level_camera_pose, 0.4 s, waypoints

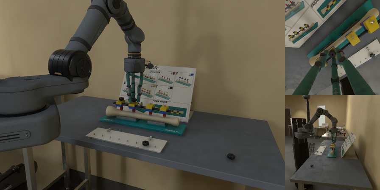R -36 295 1039, 0 100 0, 94 0 -34, 32. Base. Camera 1273, 1 26 97, 100 -2 0
R491574510500600500594500466032 B500500500

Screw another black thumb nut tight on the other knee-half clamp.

R491573510500600500587500549035
